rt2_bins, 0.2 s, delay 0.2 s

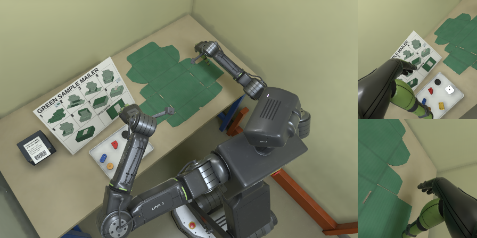R 675 -233 97, -3 -35 -93, 100 4 -4, 96, tips 15 -12 123, 21 106 124, 4 106 125, -13 107 122, -28 104 102. L 342 323 365, 0 0 -100, -100 0 0, 96, tips 15 12 123, 21 -106 124, 4 -106 125, -13 -107 122, -28 -104 102. Base. Camera -74 463 1280, 35 -28 -89, -49 -87 8

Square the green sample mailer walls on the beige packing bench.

0 128 128 128 128 128 128 0 128 128 128 128 128 128 128 128 128 128 128 128 128 128 128 128 128 128 128 128 128 0 128 128 128 128 128 128 128 128 128 128 128 128 128 128 128 128 128 128
